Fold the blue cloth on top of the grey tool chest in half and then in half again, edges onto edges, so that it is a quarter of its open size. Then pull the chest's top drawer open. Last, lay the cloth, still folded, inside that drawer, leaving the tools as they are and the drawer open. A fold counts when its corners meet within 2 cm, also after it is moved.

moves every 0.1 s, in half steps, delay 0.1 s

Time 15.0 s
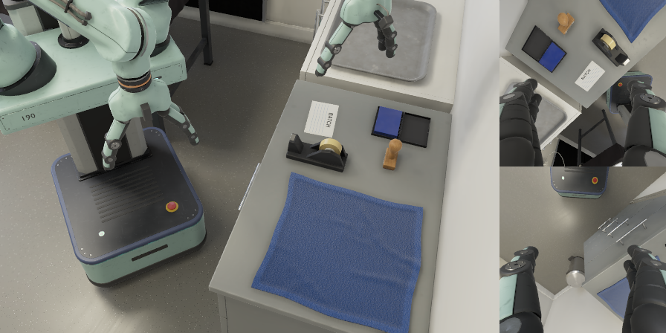C552 R447691417500600500590500543153t500408677i515590678m485590678e371586446 L561679476500600500410500457152t500592677i515409678m485409678e493586529

hold
R503500498t500504500i500497500m500497500 L498500497t500496500i500504500m500504500
R505502494499502498500t500507500i500493500m500493500 L495502494500504500500t500493500i500508500m500508500
R511504487498506497500t500510500i500490500m500490500 L490504490500506500500t500490500i500510500m500510500
R515504484499508496500t500510500i500489500m500489500 L488504487500506500500t500489500i500510500m500510500
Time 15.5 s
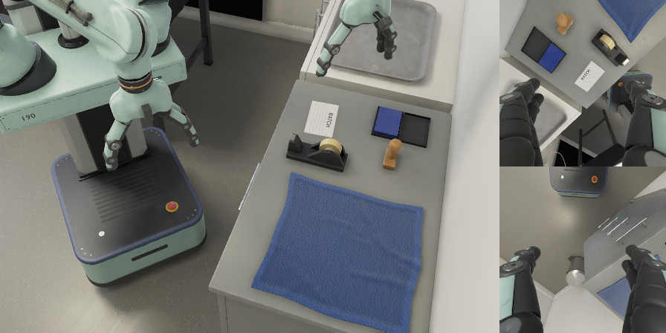C552 R448691417501600500591500542149t500414677i515585679m485585679e371586446 L560679475500600500409500458149t500587677i515415678m485415678e493586528

R522504479498510494500t500509500i500490500m500490500 L485506483500508500500t500491500i500510500m500510500
R526508474496512495500t500508500i500489500m500489500 L483510480500512500500t500492500i500511500m500511500
R532510469495512494500t500506499i500490499m500490499 L478512474500514500500t500494500i500511500m500511500
R534510465496514491500t500506499i500490499m500490499 L476512470500516500500t500494500i500511500m500511500
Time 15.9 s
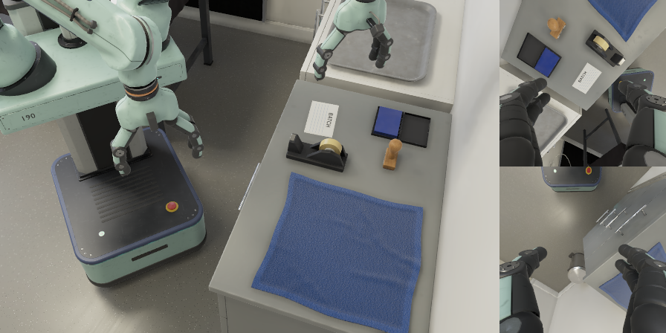C552 R453693412504600498594497535125t500425677i515572679m485572679e374588445 L557681471500600500406500465124t500575677i515428678m485428678e493586527

R536508464496516491500t500506500i500490500m500490500 L471512467500518500500t500494500i500511500m500511500
R536508464496516491500t500507500i500489500m500489500 L471514467500518500500t500493500i500511500m500511500
R539510465496516491500t500508500i500488500m500488500 L473514466500518500500t500492500i500511500m500511500
R537512463496516491500t500509500i500488500m500488500 L471516464500518500500t500492500i500511500m500511500
